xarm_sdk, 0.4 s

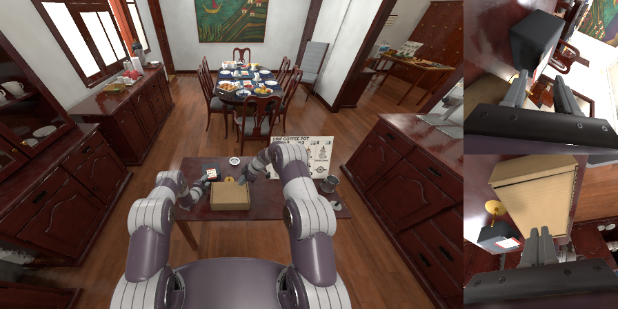R 543 -61 178, 0 47 -88, -100 -1 0, 5. L 624 146 96, 89 -32 -32, 37 8 93, 44. Base. Camera 26 -1 890, 72 -1 -69, -2 -100 0
right.set_servo_cartesian([542.6, -61.3, 177.8, -179.9, 28.1, -89.2])
right.set_gripper_position(45)
left.set_servo_cartesian([624.2, 146.2, 96.0, 109.3, 10.7, 74.0])
left.set_gripper_position(399)
base.move(0.0, 0.0, 0.0)

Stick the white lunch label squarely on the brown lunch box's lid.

right.set_servo_cartesian([542.8, -61.6, 177.5, -179.9, 28.1, -89.2])
right.set_gripper_position(68)
left.set_servo_cartesian([651.7, 131.5, 86.4, 109.4, 10.7, 74.4])
left.set_gripper_position(37)
base.move(0.0, -0.1, 0.0)
